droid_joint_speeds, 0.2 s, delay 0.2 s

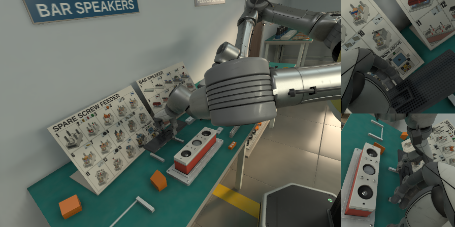R joints 105 44 -109 121 52 -32 69, 564 52 181, 0 0 -100, 58 81 0, 34, tips 14 26 134, 26 75 136, 7 75 135, -11 43 72. L joints 83 61 -103 106 44 -41 78, 710 212 97, 0 0 -100, -98 22 -1, 55, tips 13 -15 134, 26 -86 135, 7 -86 135, -11 -46 60. Torso joints 647. Base. Camera 354 772 565, 44 -75 -49, -89 -45 -11

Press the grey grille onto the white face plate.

[0.01, 0.00, 0.00, 0.00, 0.01, 0.00, 0.00, 0.67, 0.000, 0.000, 0.000, 0.000, 0.000, 0.000, 0.000, 0.000, 0.000, 0.000, 0.000, 0.000, 0.06, 0.20, -0.08, 0.43, -0.22, -0.14, 0.26, 0.61, 0.000, 0.000, 0.000, 0.000, 0.000, 0.000, 0.000, 0.000, 0.000, 0.000, 0.000, 0.000, -0.003, 0.000, 0.000, 0.00]
